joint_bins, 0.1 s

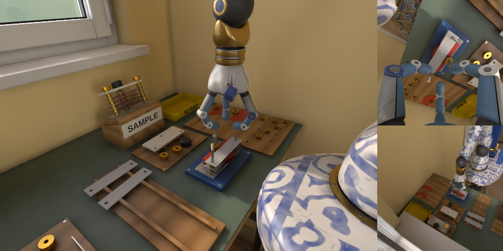R joints 5 9 -5 136 2 35 -12, 363 -49 111, 1 0 -100, 100 2 1, 39, tips 0 -27 133, 24 14 133, -24 14 133. Torso joints 505. Base. Camera 149 348 365, 56 -67 -49, -78 -62 -5

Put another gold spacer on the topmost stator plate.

137 128 124 126 129 131 109 53 128 128 128 128 128 128 128 128 128 128 128 128 128
